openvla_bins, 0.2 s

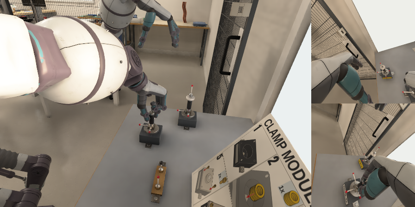R -14 44 672, -3 86 51, 81 -28 52, 8, tips 22 38 153, 24 77 155, 9 56 88. L 11 -240 712, -3 86 52, -97 10 -22, 119, tips 21 14 152, 30 -130 154, 6 -130 154. Base. Camera 496, 3 -86 -52

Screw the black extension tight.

128 128 128 128 128 128 23 122 129 128 133 127 128 128 128 128 128 128 128 128 128 128 255 128 128 128 128 128 128 128 128 128 128 128 128
